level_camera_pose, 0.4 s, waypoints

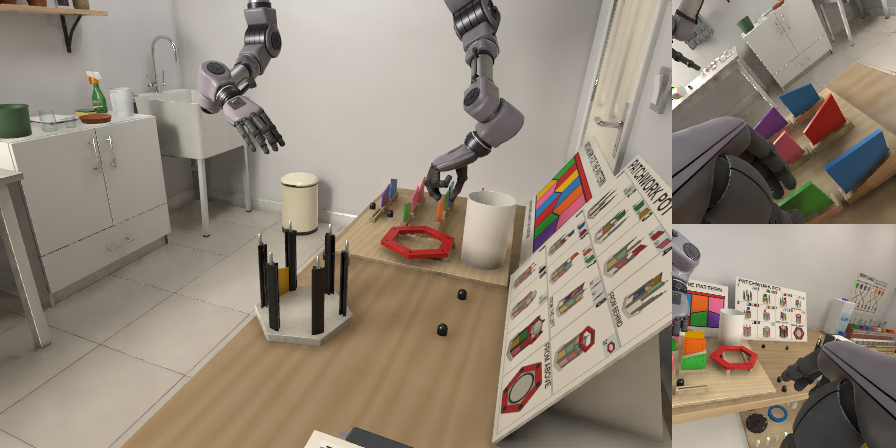R -156 243 1061, 46 89 -2, 42 -24 -87, 96, tips 15 -12 123, 26 105 124, 5 106 125, -16 106 122, -40 102 103. L 280 355 1033, 0 100 0, 92 0 -39, 18, tips 15 -30 124, 22 -63 125, 5 -63 125, -11 -40 66, -27 -38 60. Base. Camera 426, 1 39 92, 100 -2 0
R461561515546589498542476413096t500500500i500500500m500500500r500500500l500500500 L570589508500600500592500461018t500500500i500500500m500500500r500500500l500500500 B500500500

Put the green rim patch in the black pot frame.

L570589508500600500592500461012t500497500i500504500m500504500
